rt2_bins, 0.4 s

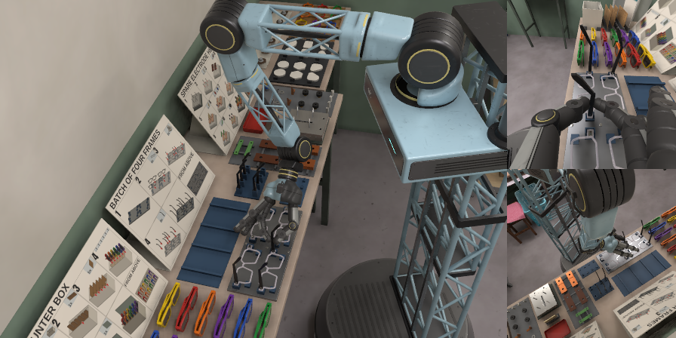R 453 23 91, 36 74 -57, 91 -42 2, 3, tips 0 -14 176, 30 106 172, 0 12 178, -30 97 176. Camera 528 1028 1390, -2 -71 -71, -99 10 -7

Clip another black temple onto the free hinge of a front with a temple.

0 128 128 128 128 128 128 241 128 122 130 128 127 128 128 138 131 128 128 128
